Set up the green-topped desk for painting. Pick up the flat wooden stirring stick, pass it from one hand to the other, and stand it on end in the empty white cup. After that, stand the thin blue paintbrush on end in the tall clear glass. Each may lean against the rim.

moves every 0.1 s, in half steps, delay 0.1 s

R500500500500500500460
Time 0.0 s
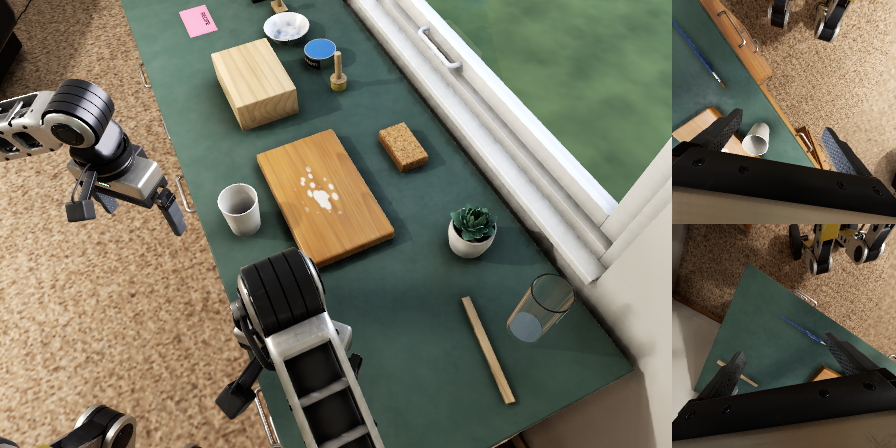C557 R486651296500600500406500535110e509628235 L424656354500600500406500535110e356625357

R506500499500502500460
R514502501499506502460
R523504500500510503467
R530504500500512503500
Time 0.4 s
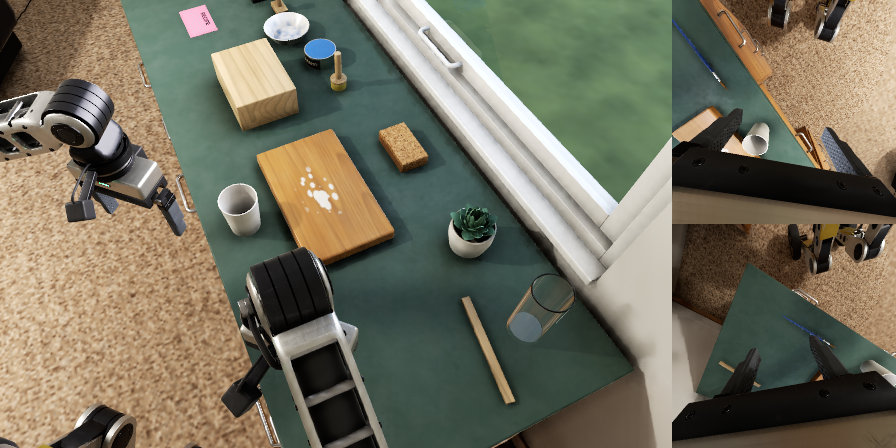C557 R489652296499600500407500538054e509628234 L424656354500600500406500535110e356625357

R539504502500516503500
R545506504500520503500
R550508503501524506500
R554508501501526506500
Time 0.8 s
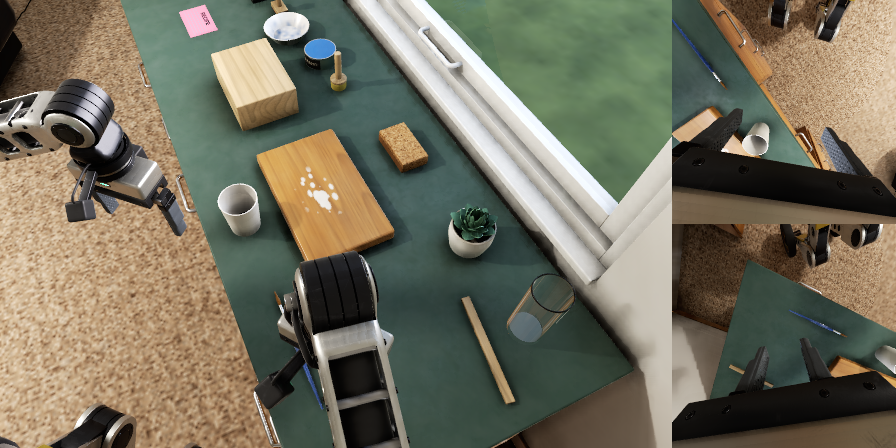C557 R499653296496600500415496552044e508628230 L424656354500600500406500535110e356625357

R562510502501528506500
R566514503501532506500
R567516501500534507500
R566516500500536507500
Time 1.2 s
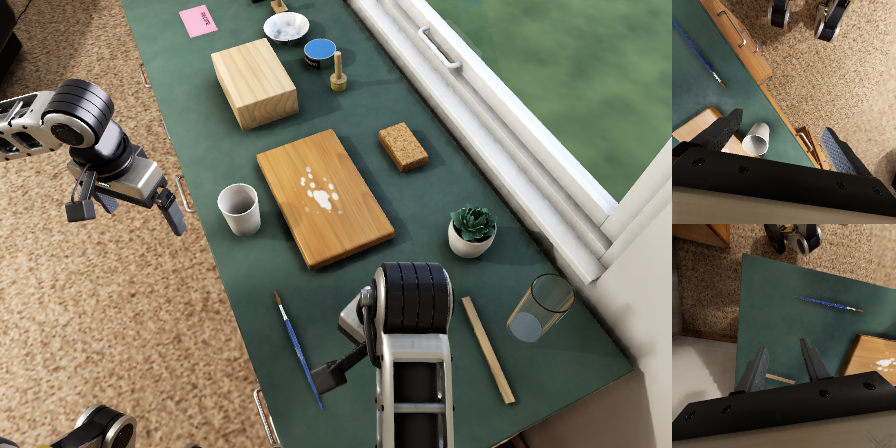C557 R511656296491600502428492569044e508627229 L424656354500600500406500535110e356625357

R563518500501536506500
R560518501501536506500
R557518501501536508500
R554522501501536508500
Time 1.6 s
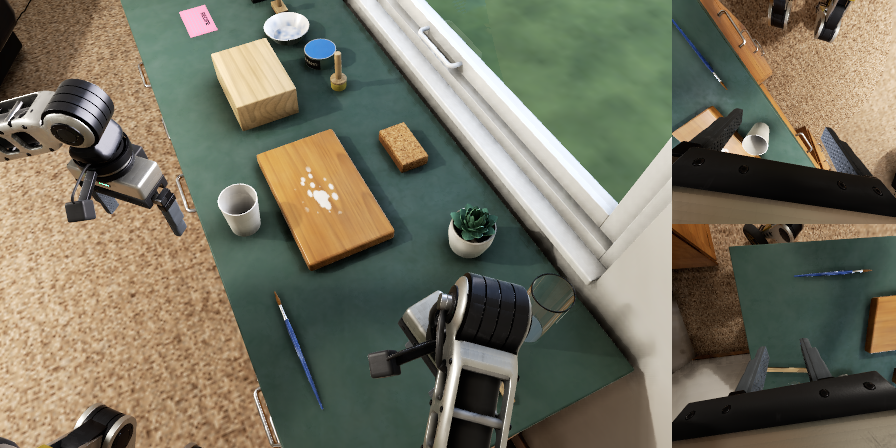C557 R525659296486599505450488586044e508628229 L424656354500600500406500535110e356625357

R553524500501534506500
R550522500501534506500
R546522500500536507500
R544524501500536507500
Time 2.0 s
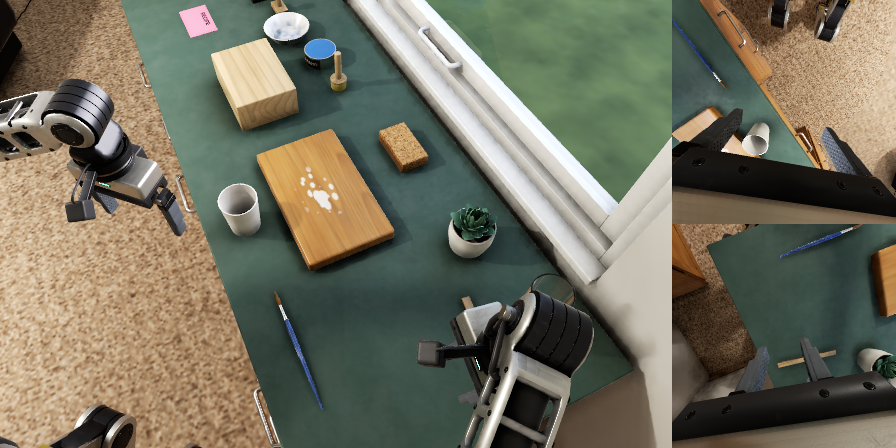C557 R537664296482598510476486596044e508629232 L424656354500600500406500535110e356625357

R542524502501534506500
R542524502501534506500
R540524500500536507500
R537526501501536508500
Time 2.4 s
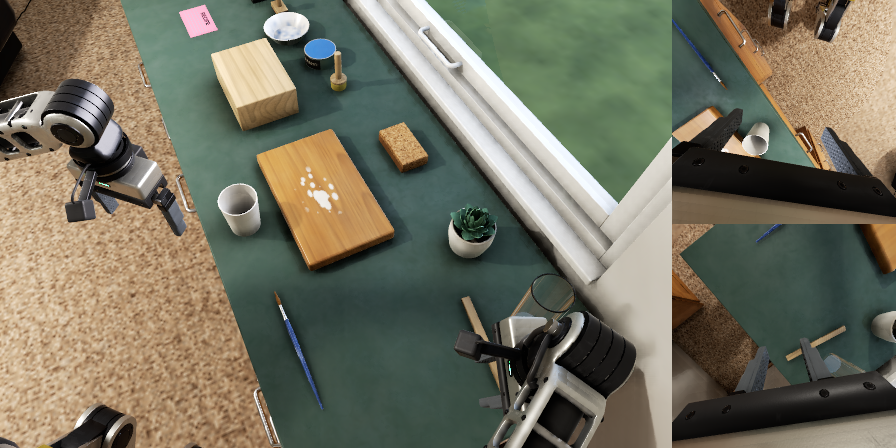C557 R546670296480597515503485599044e509631235 L424656354500600500406500535110e356625357

R534526501502536507500
R532524501501536506500
R530524503500534507500
R528526503500534507500
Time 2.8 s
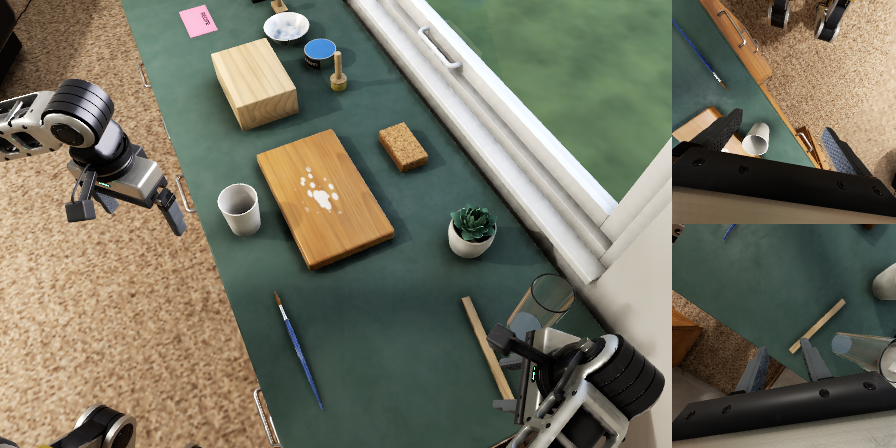C557 R555676297479595522535486593044e510634240 L424656354500600500406500535110e356625357

R525528504500536507500
R523528503500536507500
R520528503500536507500
R519526505501534506500
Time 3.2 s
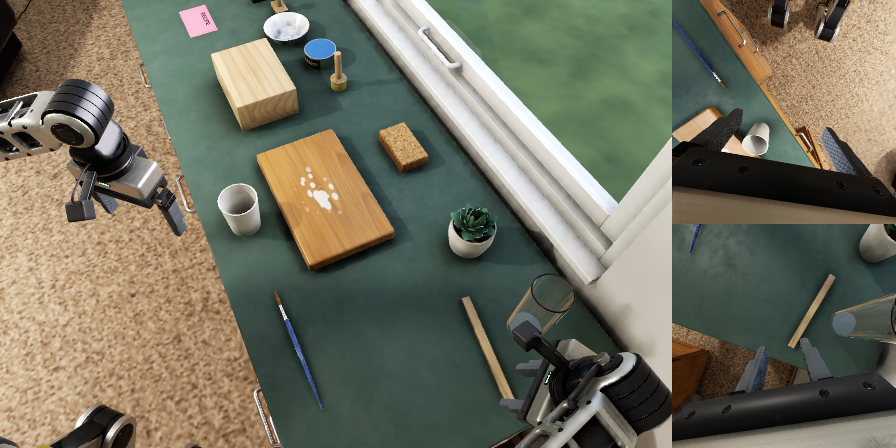C557 R560683297480594528560489580044e510636243 L424656354500600500406500535110e356625357

R516526505502534507500
R514526505501536508500
R514526505500536507500
R511526506500534507500
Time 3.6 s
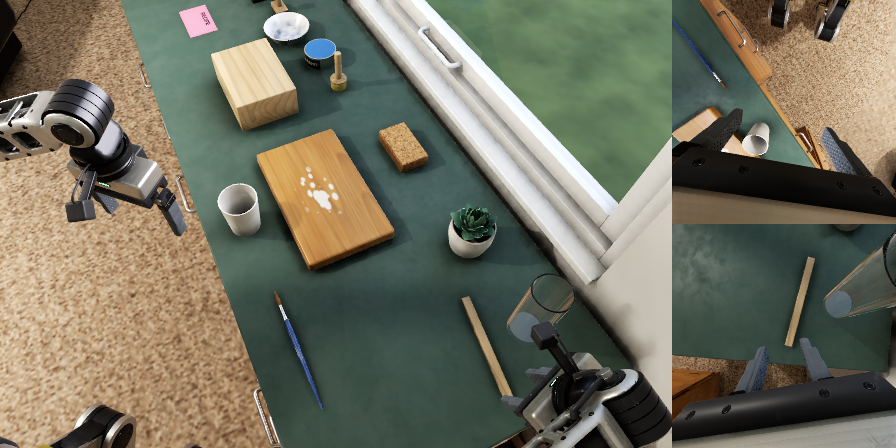C557 R563688298482593533577492563044e510637244 L424656354500600500406500535110e356625357

R508524506500532507500
R505520506501530506500
R502518507501526506500
R504516505501524506500
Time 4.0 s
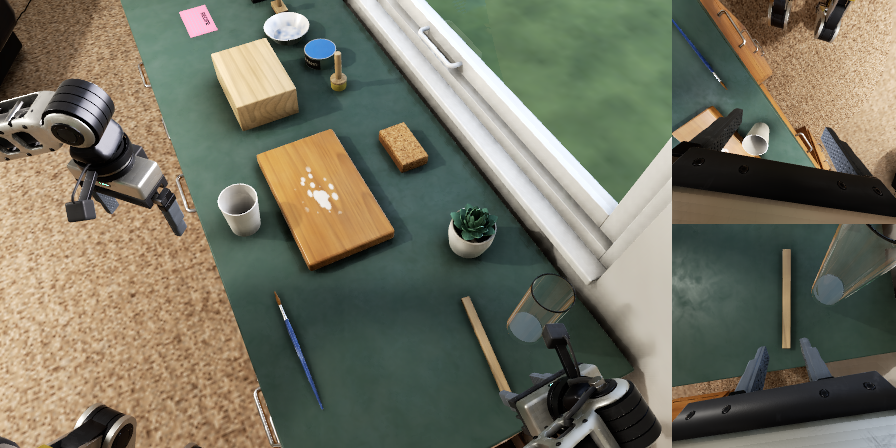C557 R564693300486592537591497541044e509639243 L424656354500600500406500535110e356625357

R501514506500520503500
R500512503500516503500
R500508503500514503500
R499508504500510503500
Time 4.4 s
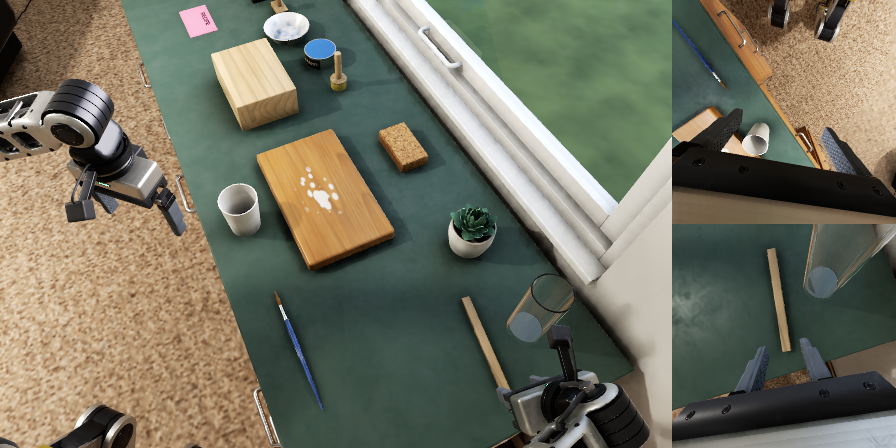C557 R564696301489591539596500528044e509640242 L424656354500600500406500535110e356625357

R500504503500506500500
R502502501500502500500
hold
hold
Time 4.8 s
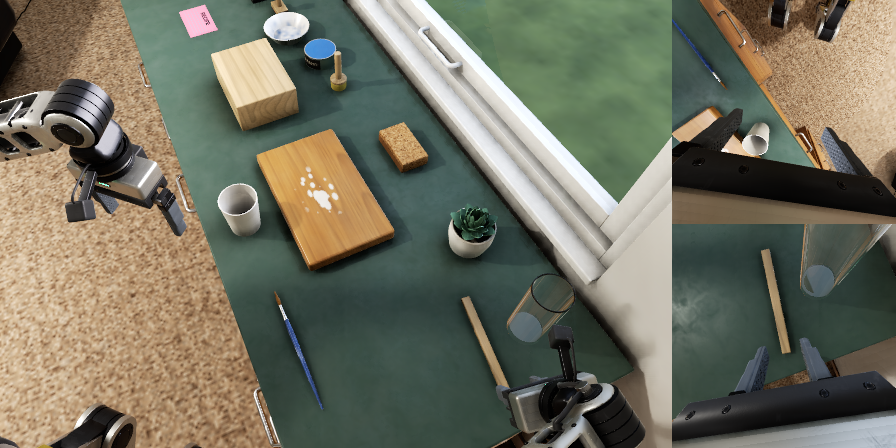C557 R564697301490591539597500525044e509640241 L424656354500600500406500535110e356625357

hold
R499502502
R499506502
R498510503
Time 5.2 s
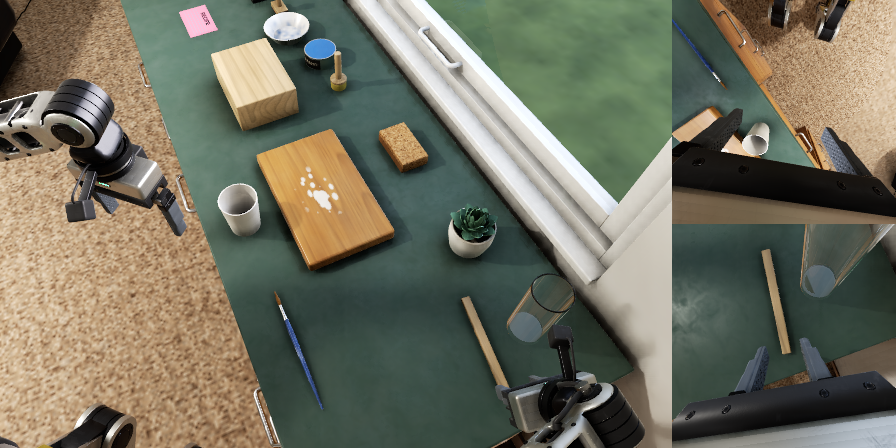C557 R564697301490591539597500525044e509640242 L424656354500600500406500535110e356625357

R498512503
R499510504
R499510504
R499510504
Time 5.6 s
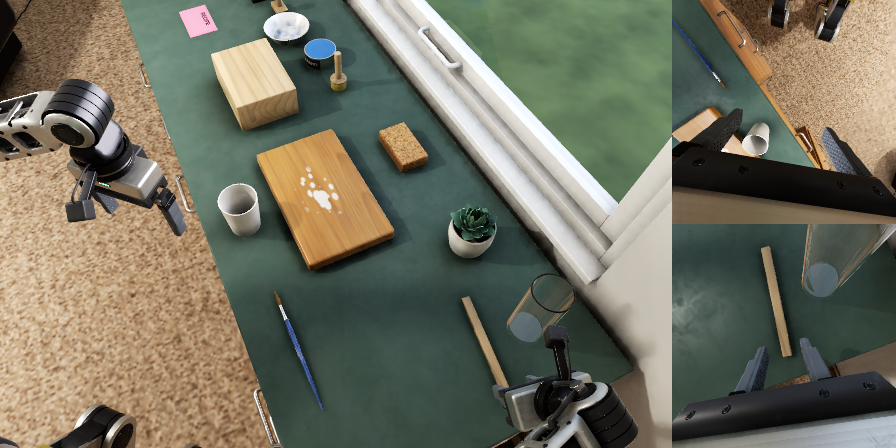C557 R564700302490591539597500525044e509641242 L424656354500600500406500535110e356625357

R499510504
R499510504
R498510503
R498510503
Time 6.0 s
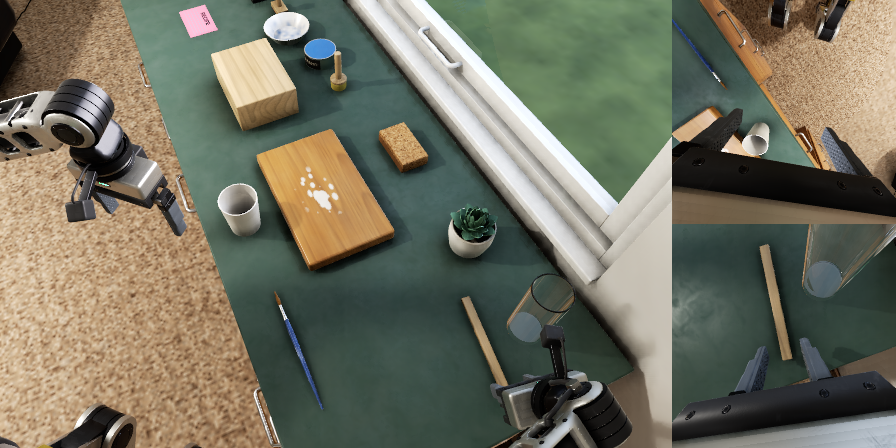C557 R564702303490591539597500525044e509642243 L424656354500600500406500535110e356625357

R498510503
R498512503
R499510504
R499510504
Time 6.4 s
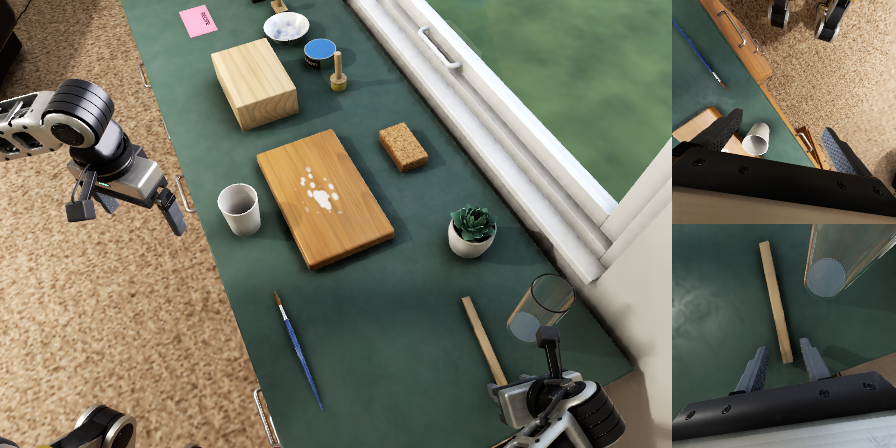C557 R563704304490591539597500525044e509643244 L424656354500600500406500535110e356625357

R499510504
R498510503
R498510503
R498510503
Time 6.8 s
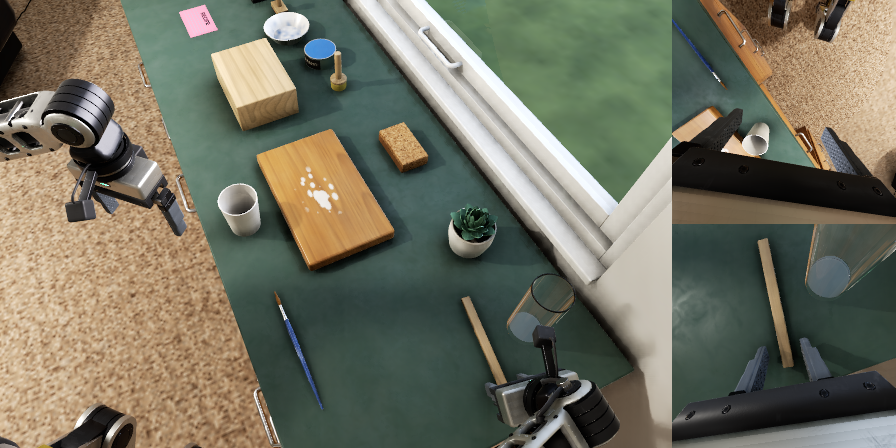C557 R563706305490591539597500525044e508644245 L424656354500600500406500535110e356625357

R499510504
R499506504
hold
R500500500
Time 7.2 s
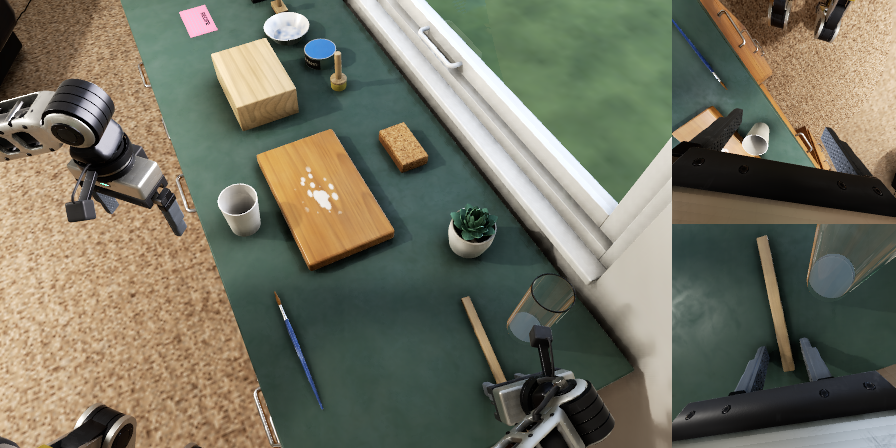C557 R563708305490591539597500525044e508645246 L424656354500600500406500535110e356625357

hold
R500500500500500500460
R500500500500500500460
R500500500500500500460
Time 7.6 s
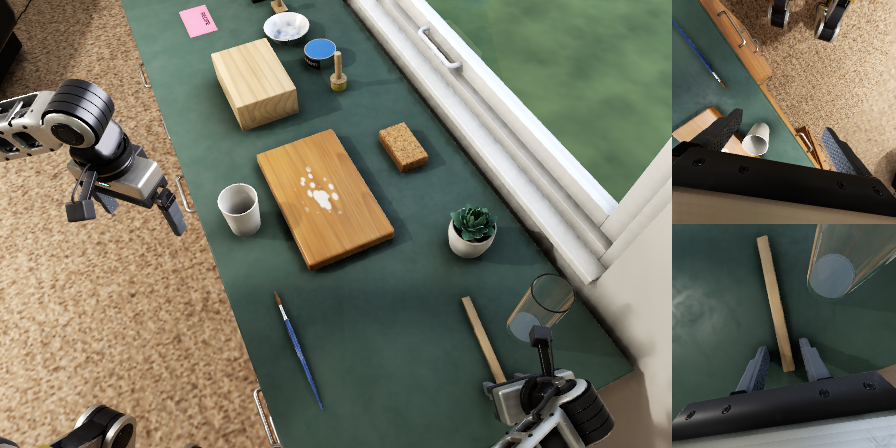C557 R563708305490591539597500525027e508645246 L424656354500600500406500535110e356625357

R500500500500500500485
hold
hold
R498494499 L504498501500500497460
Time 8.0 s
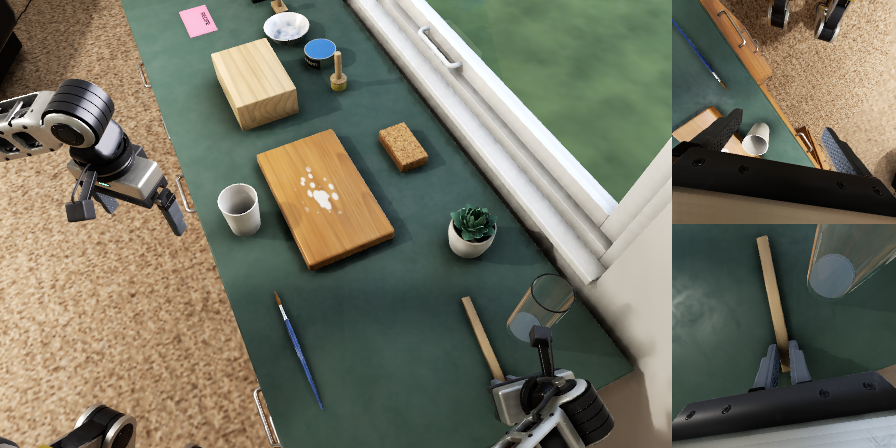C557 R563708305490591539597500525015e508645246 L424656354500600500406500535110e356625357

R497486498 L510494500501500496460e496488499
R494478498e504482485 L514490501500500493460e498480499
R493472500502500501500 L520488503500500490472e496480499
R488466499503496502500 L525488504503500487500e496478499
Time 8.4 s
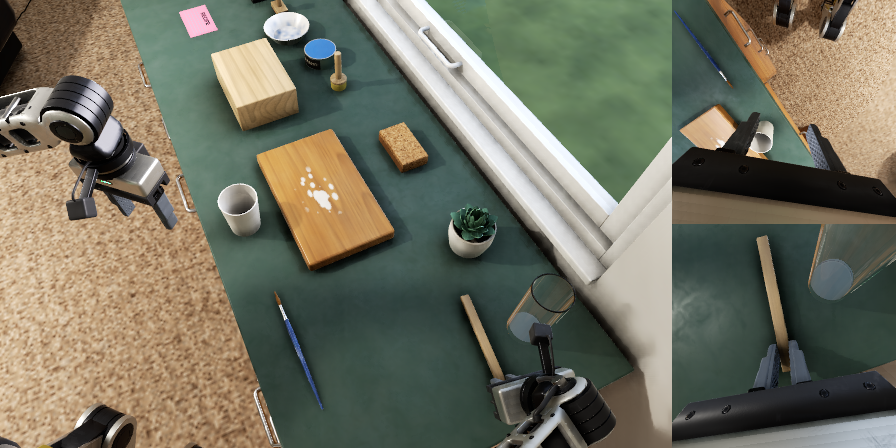C557 R562703305490591540597500525015e509642242 L427654354505600500407505535042e356621357

R482464501506494505500 L528486503502498484500e496478499
R478458506508492506500 L532480501502500481500
R473454509510490507500 L533480503502500481500
R470454513510488507500 L535480504502500481500
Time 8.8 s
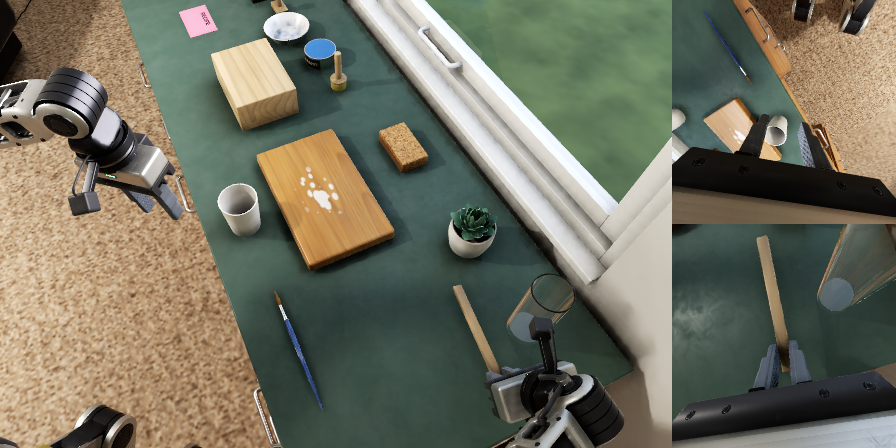C557 R557696306484589543595502530015e509639239 L433651355517599502408515535042e355618357

R465458513511486508500 L535482504503500480500
R461460518513486510500 L535484504503498480500
R460462520513484510500 L532484501503498480500
R457464523514484511500 L529484502503500480500
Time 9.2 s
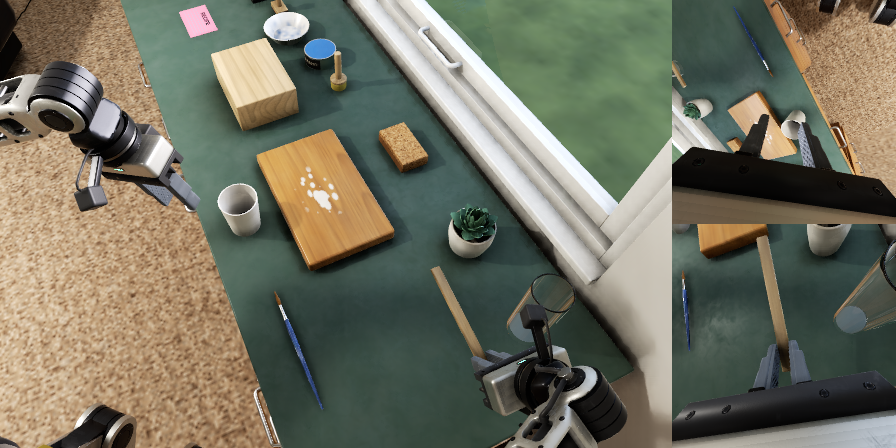C557 R548685310473583549591505542015e509636236 L442647355533594504411530535042e356619357

R453466525514484511500 L528484503503500480500
R449468527516484509500 L528486503501500478500
R448470528516482512500 L528488503500500480500
R447472530516482512500 L525488504502500481500
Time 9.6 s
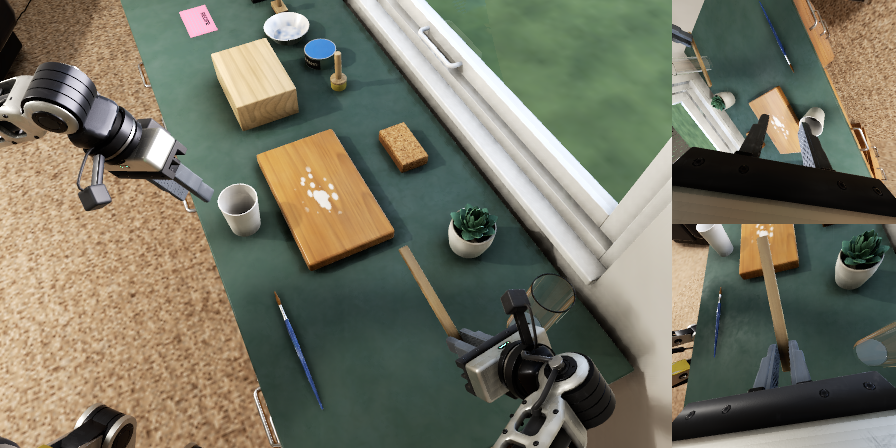C557 R538678316460574554584506554015e509636235 L448643356547588505417543535042e355621357

R445474533514482511500 L526490502503498480500
R445476533514484511500 L523490503503498480500
R443478535516484509500 L520490503503500480500
R441480535516484509500 L520492503503500480500
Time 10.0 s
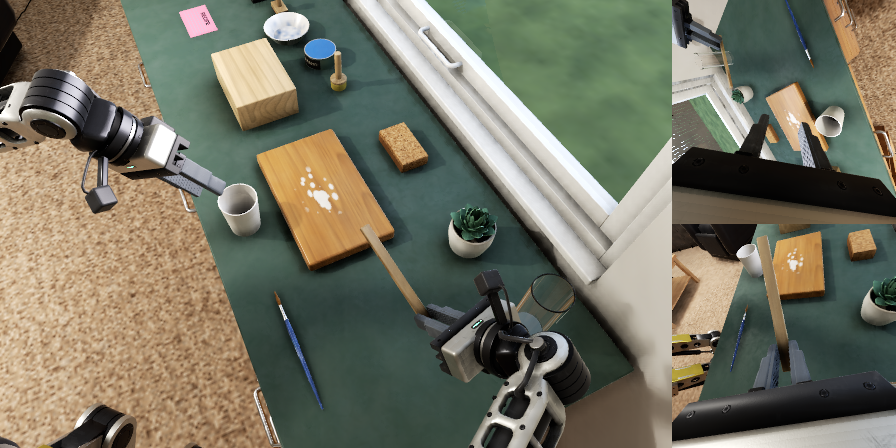C557 R525673323447564556576506565015e509637236 L453641357560580507424554536042e353624358

R439480537514484511500 L519494502502500481500
R439484537514484511500 L519494502502500481500
R438484538513486510500 L519494502501500478500
R437486540511486508500e500508520 L516494502501500478500
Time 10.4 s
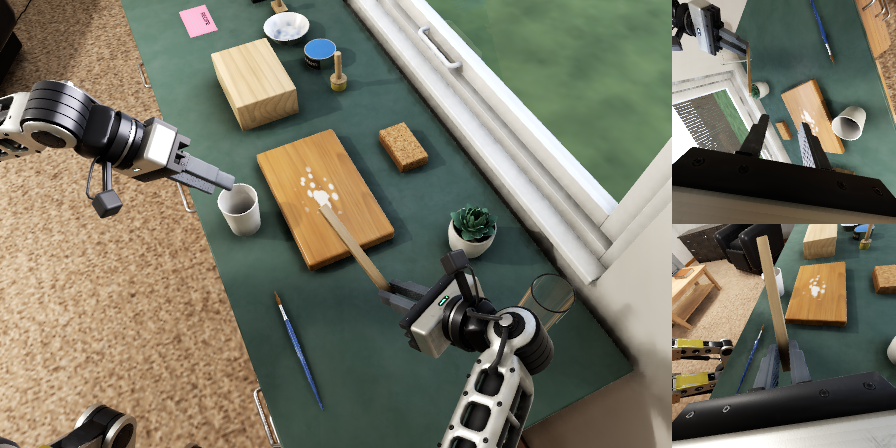C557 R513669331437555555568504573015e509640239 L457640357570571508432563536042e352627359

R440488539511488508500e500510523 L513496503502498481500
R445492536510490507500 L513498503503498482500
R451496531508492506500 L512500501502500484500
R459498527508492503500 L507500500501500486500
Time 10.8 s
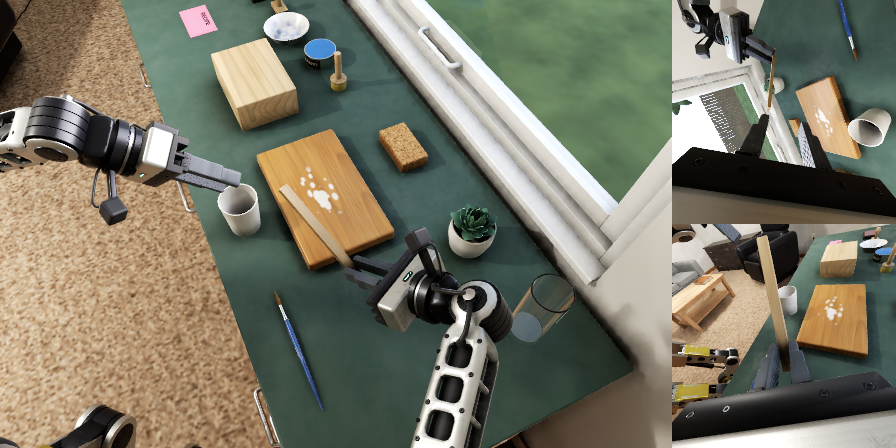C557 R500667339430547553561502579015e509643244 L460639357579560510441572537042e350632359

R466500522505494504500 L504500501501500488500
R474498518503498502500 L506498499502500491500
R480498513502498501500
R491500506 L500500500500500497500
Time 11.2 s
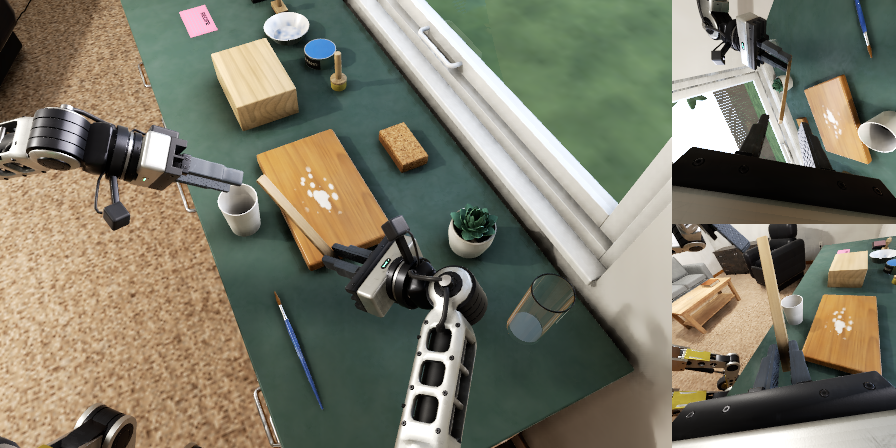C557 R493667344427544552558500581015e508645247 L461639358584553510447576537042e348636359

L500502500
hold
hold
L507504500
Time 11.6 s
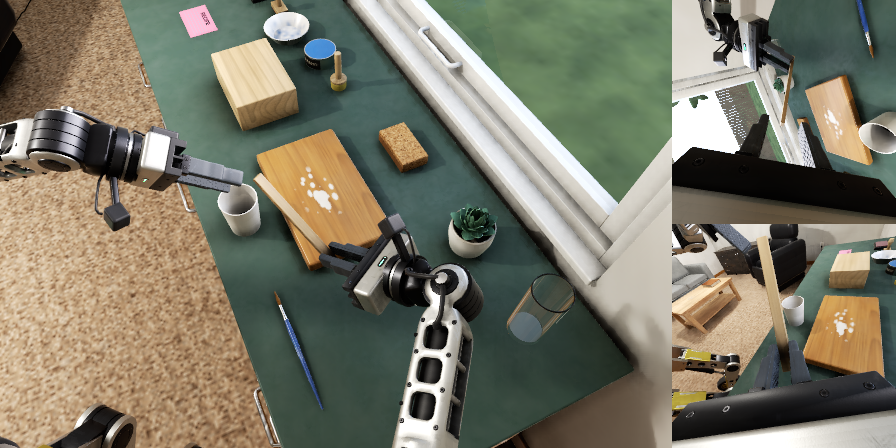C557 R493667344427544552558500582015e508646248 L461639358584553510448577537042e348637359

L513508503
R500500500 L520512503
L525516504
L526518502
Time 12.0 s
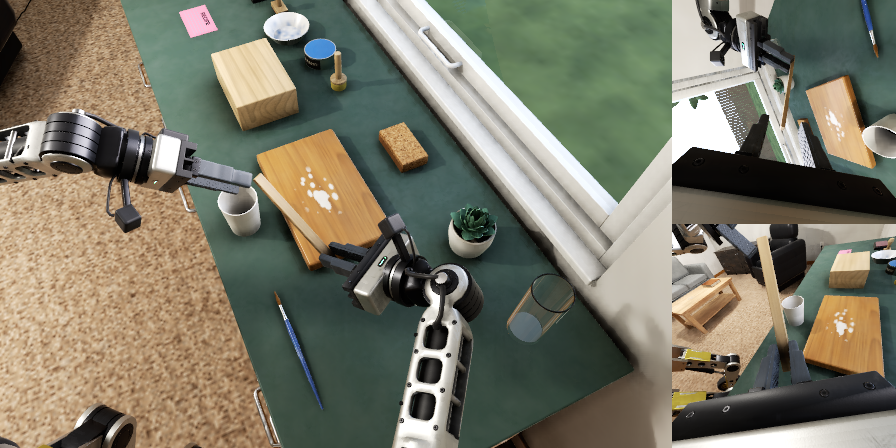C557 R493667344427544552558500582015e508646248 L466642358584553510448577537042e352637358

L526518502
L526518505
L526518505
L528518503
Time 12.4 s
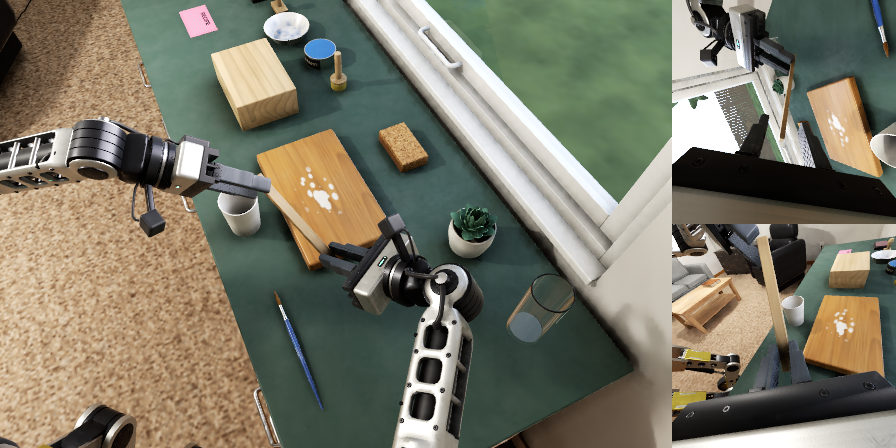C557 R493667344427544552558500582015e508646248 L471645359584553510448577537042e355639357

L526518502
L522514501
L514510501
L507504500
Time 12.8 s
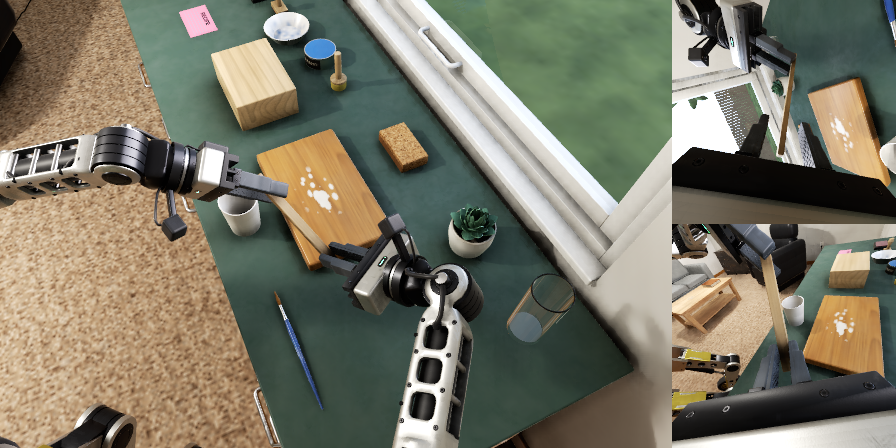C557 R493667344427544552558500582015e508646248 L476649359584553510448577537042e360640355

hold
hold
hold
L500500500500500500460
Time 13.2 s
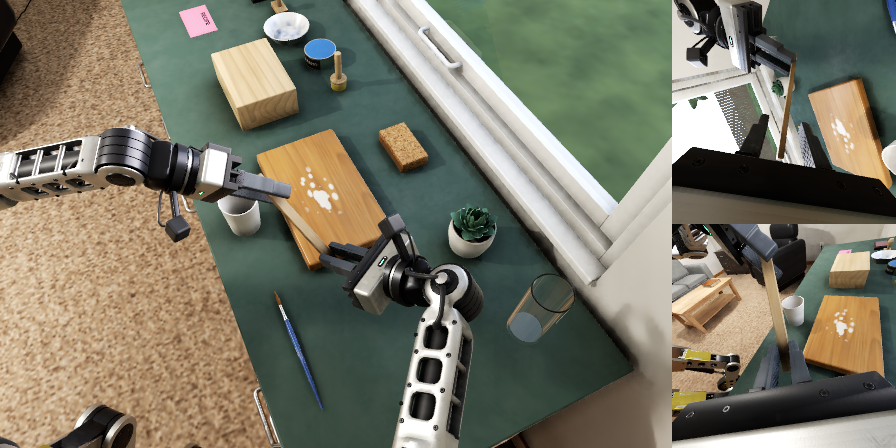C557 R493667344427544552558500582015e508646248 L477649359584553510448577537042e361640355

L500500500500500500460
L500500500500500500463
hold
hold
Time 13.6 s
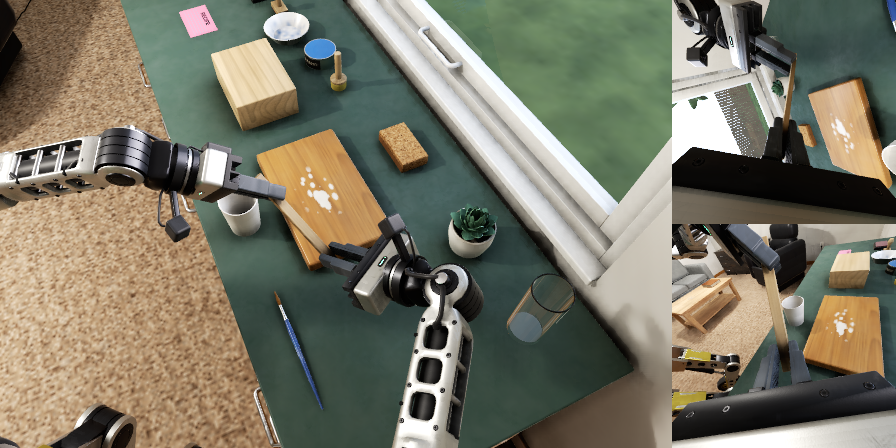C557 R493667344427544552558500582015e508646248 L476649359584553510448577537006e361640355

hold
hold
hold
R500500500500500500529
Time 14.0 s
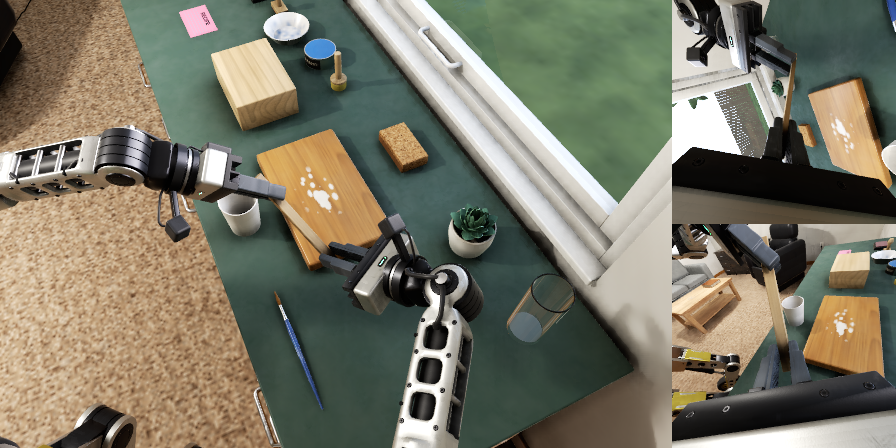C557 R493667344427544552558500582015e508646248 L476649359584553510448577537006e361640355

hold
hold
hold
hold
